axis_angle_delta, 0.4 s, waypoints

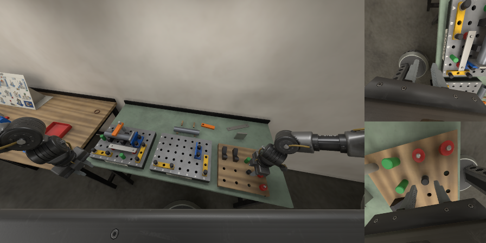R 349 -398 100, 0 0 -100, -98 19 0, 44. L 310 449 227, 0 0 -100, 91 -42 0, 32. Base. Head 0 51. Camera 126 0 811, 63 0 -78, 0 -100 0

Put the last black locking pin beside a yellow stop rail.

right position: 0.1 -0.1 -4.3; rotation: -0.66 -0.73 -0.17 0.2
left position: 0.0 0.0 0.0
base: 0.0 0.0 0.0
